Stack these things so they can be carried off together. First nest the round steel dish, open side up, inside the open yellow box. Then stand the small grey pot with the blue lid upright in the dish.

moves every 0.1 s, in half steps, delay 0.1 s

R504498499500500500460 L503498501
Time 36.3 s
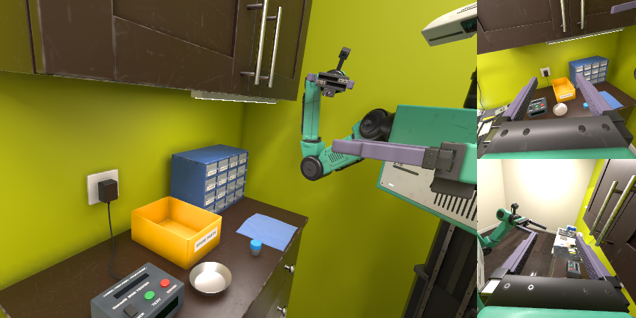C515 R551486397460507409409488539080e575554455 L540514339425507566566506575080e624569293

R494508492504502499460
R478524479512506499460
R461540464519508499471
R448554453526512499500
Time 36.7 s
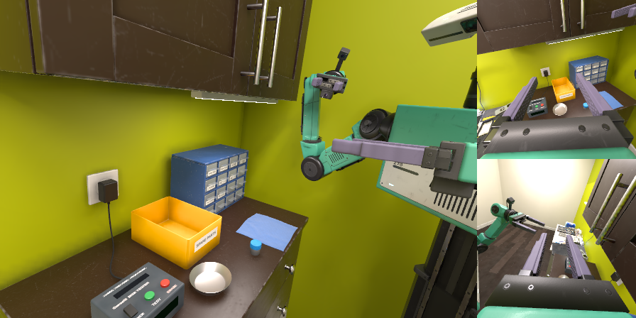C515 R546492393457515411410485541018e576553456 L540514339425507566566506575080e624569293

R442564448530514498500
R439568447532514497500
R440572449532514497500
R443576449532514497500
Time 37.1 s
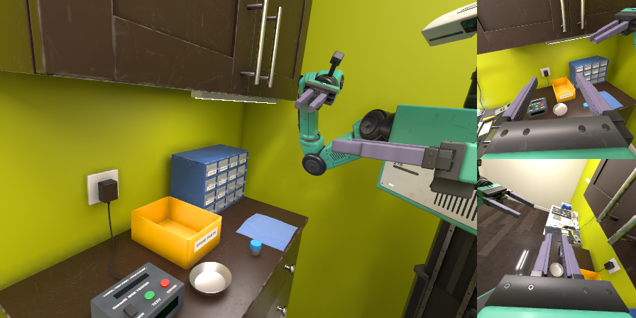C515 R532507381449536422414476546018e577546462 L540514339425507566566506575080e624569293

R451570456532512497500
R460562467528510498500
R466556472522510497500e479420519
R469560475522510497500e460452491
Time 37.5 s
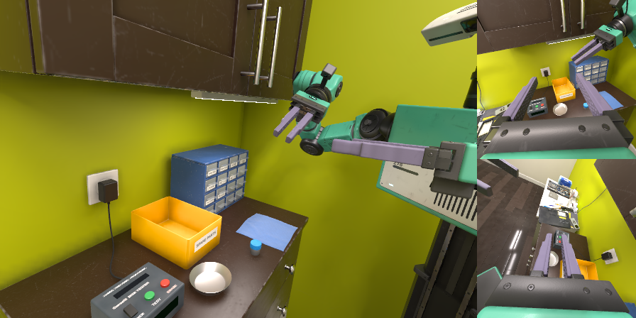C515 R522522373444553436417469546018e573528469 L540514339425507566566506575080e624569293

R469566475527508496500
R469572475528508495500 L502500499
R469584475531510496500
R471594476534510493500
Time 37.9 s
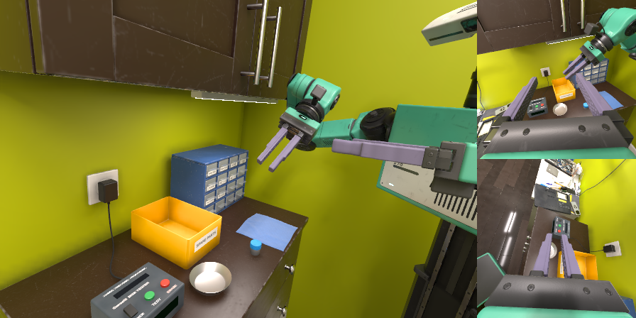C515 R514539368443567453419462544018e560531459 L540514339425507566566506575080e624569293

R478598481536510492500
R482600488536510492500
R487604492534510493500
R489606495534510493500
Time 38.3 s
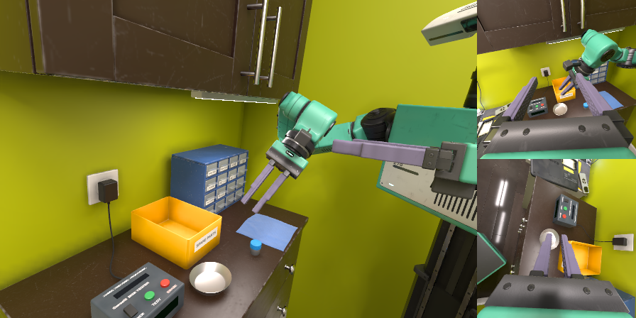C515 R509562364445580477419455539018e552537446 L540514339425507566566506575080e625569293

R492606498535510491500
R496606501534508489500
R500604500532508490500e482508449
R502596503530508491500e476490451
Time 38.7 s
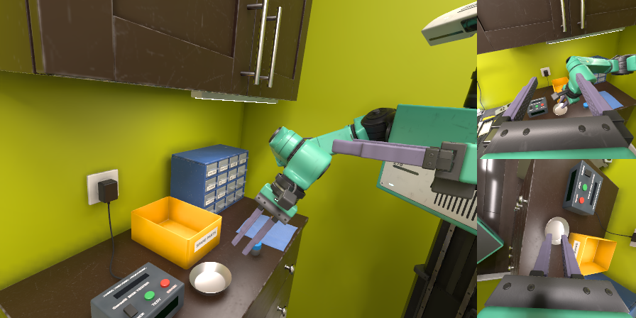C515 R507586364450587502418453533018e548541434 L540514339425507566566506575080e624569293

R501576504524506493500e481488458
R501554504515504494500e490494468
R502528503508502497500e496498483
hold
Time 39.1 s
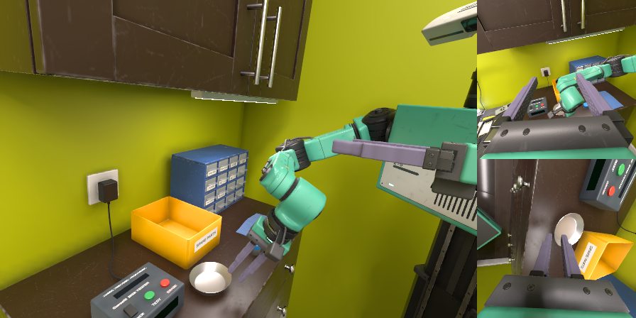C515 R507598365454588516417452529018e545540426 L540514338425507566566506575080e625569293

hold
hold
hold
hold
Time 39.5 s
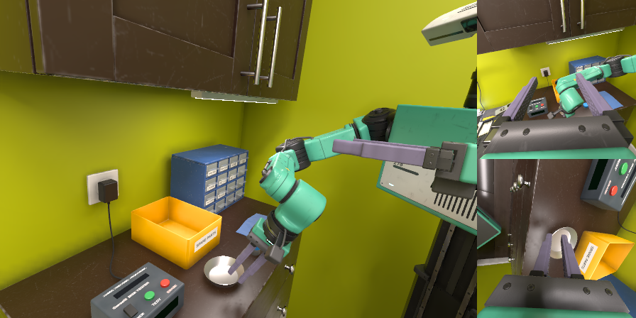C515 R507598365454588516417452529018e545540426 L540514339425507566566506575080e625569293

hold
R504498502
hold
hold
